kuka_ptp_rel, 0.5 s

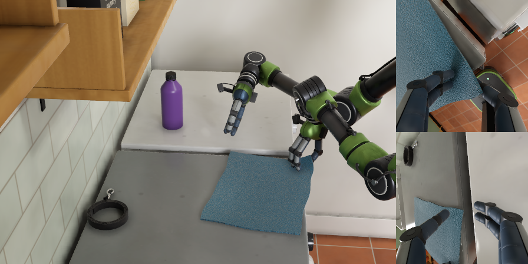R joints 34 33 70 80 -112 84, 630 -364 62, 29 54 -79, 0 -82 -57, 45, tips 0 -32 146, 12 30 147, -12 31 147. L joints -56 34 77 22 -107 103, 408 -256 12, 25 20 -95, -73 -60 -32, 29, tips 0 23 145, 12 -23 146, -12 -23 146. Torso joints 559. Camera 545 1277 970, 10 -87 -49, -99 -11 -1

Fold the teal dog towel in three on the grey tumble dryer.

R: PTP_REL {A1 0.03, A2 -0.03, A3 0.06, A4 0.04, A5 -0.03, A6 0.02}
R: GRIP(45.4)
L: PTP_REL {A1 6.37, A2 -0.10, A3 -0.48, A4 15.53, A5 -0.01, A6 -1.17}
L: GRIP(6.9)
L: SET_thumb({thumb_x 0.0, thumb_y -14.9, thumb_z -4.7})
L: SET_index({index_x 0.0, index_y 10.8, index_z -2.9})
L: SET_middle({middle_x 0.0, middle_y 11.1, middle_z -3.0})
